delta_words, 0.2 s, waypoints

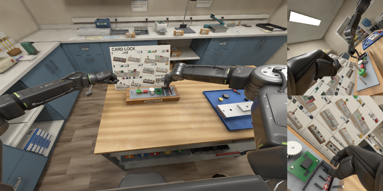R 160 470 518, 0 100 0, -10 0 100, 14, tips 12 26 105, 20 52 106, 6 53 106, -8 34 55, -18 33 50. L -153 379 452, 59 73 34, -67 68 -30, 0, tips 29 -54 85, 17 -35 54, 4 -34 54, -8 -32 49, -19 -32 46. Base. Head -5 48. Camera 550, 0 75 67, 100 0 0

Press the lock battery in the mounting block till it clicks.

R right 0 close 10t500506500i500493500m500494500l500500500 L right 0t500499500i500500500m500500500r500500501l500501500 B500500500
